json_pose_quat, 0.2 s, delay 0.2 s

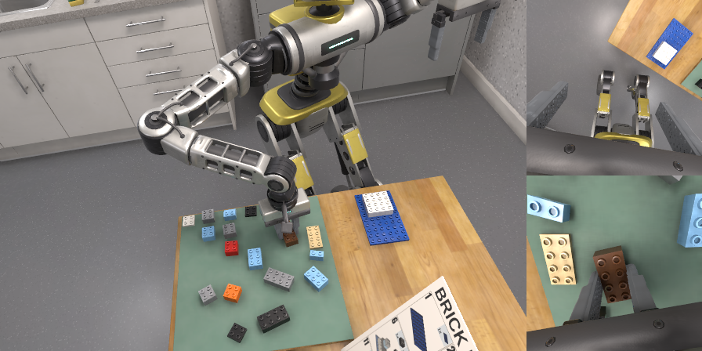R 348 -330 32, 0 0 -100, -21 -98 0, 30. L 370 105 386, 0 0 -100, -9 -100 0, 110. Base. Camera 851 -563 823, -65 25 -72, 48 87 -13
{"right": {"position": [0.348, -0.330, 0.032], "rotation": [0.000, -0.994, 0.106, -0.001], "gripper": 0.030}, "left": {"position": [0.370, 0.105, 0.386], "rotation": [0.001, 0.999, -0.047, 0.001], "gripper": 0.110}, "base": [0.000, 0.000, 0.000]}

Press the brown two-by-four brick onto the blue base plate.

{"right": {"position": [0.351, -0.325, 0.062], "rotation": [0.000, -0.996, 0.089, -0.001], "gripper": 0.000}}
